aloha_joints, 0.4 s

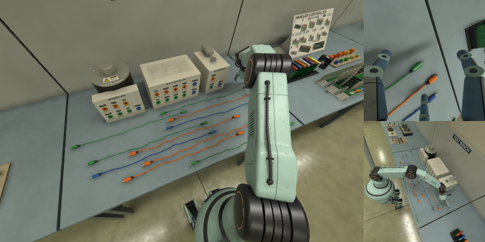R joints 33 57 56 148 -41 -51, 568 -497 65, 10 -55 -83, -78 -56 28, 142, tips 0 -81 147, 70 40 147, -70 40 147. Torso joints 280. Base. Head -22 55. Camera 39 183 670, 53 -21 -82, -38 -93 0
[0.568, 0.991, 0.983, 2.579, -0.720, -0.888, 1.00, 0.000, -0.081, 0.147, 0.070, 0.040, 0.147, -0.070, 0.040, 0.147, 0.280, 0.000, 0.000, 0.000, -0.385, 0.961]

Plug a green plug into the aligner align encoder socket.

[0.554, 0.980, 1.037, 2.456, -0.675, -0.765, 0.86, 0.000, -0.067, 0.147, 0.061, 0.035, 0.147, -0.059, 0.034, 0.147, 0.280, 0.000, 0.000, 0.000, -0.385, 0.961]
